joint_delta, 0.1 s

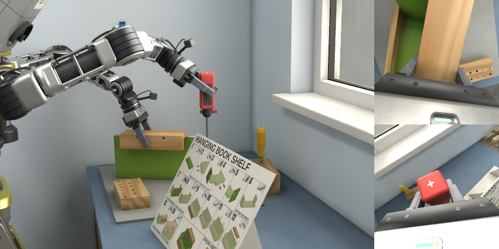R joints 114 16 -112 79 62 -88 -81, 628 -161 364, 65 -49 -58, -60 -80 -1, 49. L joints 99 39 -113 99 -98 49 29, 526 126 159, 35 -23 -91, -58 -82 -1, 76. Torso joints 434. Base. Camera -93 -1554 613, 41 89 -22, 91 -42 -3

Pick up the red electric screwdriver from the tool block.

R492498516573523438584491 L500500500500501499500460 B500500500
